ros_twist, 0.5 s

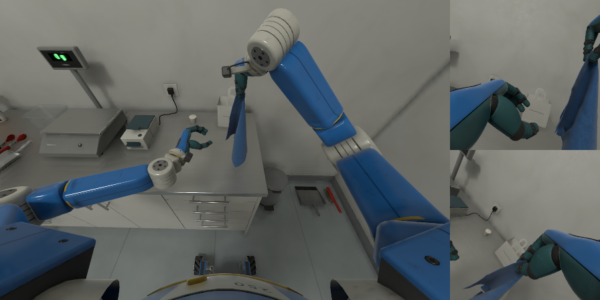R 602 -48 1289, 20 3 -98, 96 17 20, 0, tips 15 39 125, 20 50 125, 5 47 126. L 567 73 1123, 52 -75 -40, -85 -42 -32, 36, tips 15 -21 124, 22 -73 125, 4 -72 125. Base. Head 0 48. Camera 133 1 1531, 67 0 -74, 0 -100 0

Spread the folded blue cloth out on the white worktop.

right_twist: {linear: {x: 0.014, y: -0.002, z: -0.002}, angular: {x: 0.01, y: 0.00, z: -0.30}}
right_gripper: {position: 0.000}
right_thumb: {thumb_x: 0.000, thumb_y: 0.000, thumb_z: 0.000}
right_index: {index_x: 0.000, index_y: 0.000, index_z: 0.000}
right_middle: {middle_x: 0.000, middle_y: 0.000, middle_z: 0.000}
left_twist: {linear: {x: 0.005, y: -0.067, z: -0.001}, angular: {x: -0.40, y: 0.33, z: 0.36}}
left_gripper: {position: 0.036}
left_thumb: {thumb_x: 0.000, thumb_y: 0.000, thumb_z: 0.000}
left_index: {index_x: 0.000, index_y: 0.000, index_z: 0.000}
left_middle: {middle_x: 0.000, middle_y: 0.000, middle_z: 0.000}
cmd_vel: {linear: {x: 0.000, y: 0.000}, angular: {z: 0.000}}
head: {pan: 0.00, tilt: 0.00}
